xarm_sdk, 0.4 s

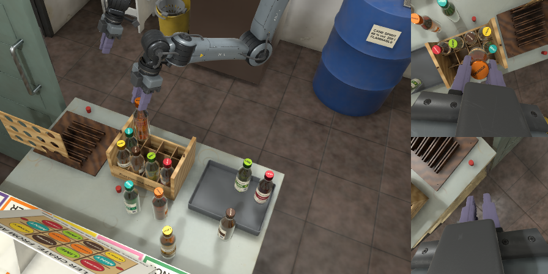R 407 -252 1125, 39 -8 -92, -21 -98 0, 15. L 523 129 1220, 34 -3 -94, -9 -100 0, 29. Base. Camera 968 822 2134, -45 -40 -80, -73 68 6
right.set_servo_cartesian([406.8, -252.4, 1124.7, -179.8, -23.7, -12.0])
right.set_gripper_position(134)
left.set_servo_cartesian([522.8, 128.9, 1219.5, -179.8, -19.9, -5.3])
left.set_gripper_position(260)
base.move(0.0, 0.0, 0.0)

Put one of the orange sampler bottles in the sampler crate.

right.set_servo_cartesian([406.8, -252.2, 1124.6, -179.8, -23.7, -12.0])
left.set_servo_cartesian([521.1, 128.9, 1142.2, -179.8, -19.9, -5.8])
left.set_gripper_position(159)
base.move(0.1, 0.1, 0.0)
